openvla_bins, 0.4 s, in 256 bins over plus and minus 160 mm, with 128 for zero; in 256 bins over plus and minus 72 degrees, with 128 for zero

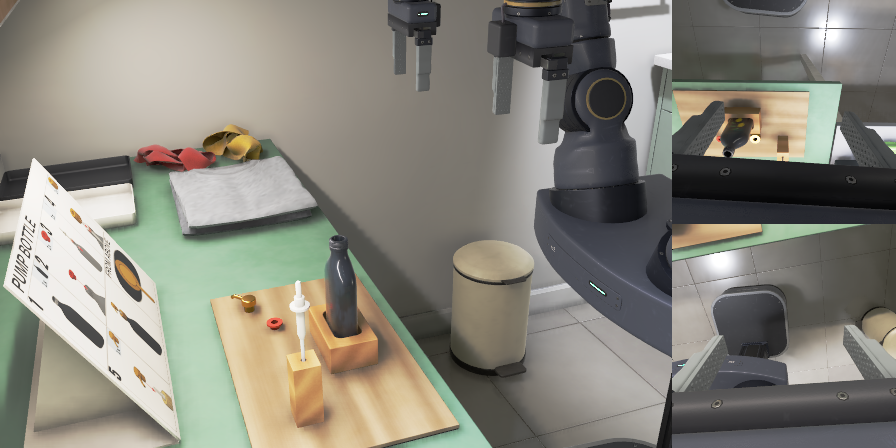R 125 -249 1175, 4 90 43, -22 -41 88, 110. L 223 -126 837, 4 90 43, 22 41 -88, 110. Base. Camera 633, -4 -90 -43

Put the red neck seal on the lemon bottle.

127 128 129 128 128 128 255 127 128 129 128 128 128 255 180 69 128
